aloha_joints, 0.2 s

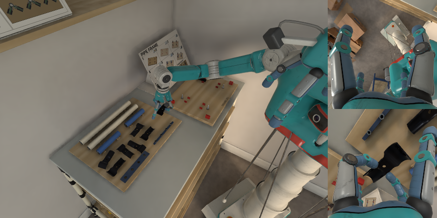R joints 8 53 8 89 52 -103 61, 369 -572 895, 0 0 -100, 44 -90 0, 25, tips 0 -20 111, 87 0 116, 0 19 111, -82 0 118. L joints 133 18 -77 40 -56 115 -32, 418 -17 1393, 0 0 -100, 0 -100 0, 126, tips 0 73 123, 73 0 123, 0 -73 123, -73 0 123. Torso joints 522. Base. Camera 744 69 1616, -37 -62 -70, -86 51 0
[2.313, 0.316, -1.336, 0.696, -0.984, 2.011, -0.551, 1.00, 0.000, 0.073, 0.123, 0.073, 0.000, 0.123, 0.000, -0.073, 0.123, -0.073, 0.000, 0.123, 0.134, 0.933, 0.133, 1.558, 0.916, -1.790, 1.066, 0.20, 0.000, -0.020, 0.111, 0.087, 0.000, 0.116, 0.000, 0.019, 0.111, -0.082, 0.000, 0.118, 0.522, 0.000, 0.000, 0.000]

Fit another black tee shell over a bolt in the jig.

[2.313, 0.316, -1.337, 0.695, -0.984, 2.010, -0.552, 1.00, 0.000, 0.073, 0.123, 0.073, 0.000, 0.123, 0.000, -0.073, 0.123, -0.073, 0.000, 0.123, 0.108, 0.955, 0.131, 1.583, 0.945, -1.783, 1.083, 0.08, 0.000, -0.011, 0.106, 0.086, 0.000, 0.117, 0.000, 0.006, 0.104, -0.078, 0.000, 0.121, 0.522, 0.000, 0.000, 0.000]
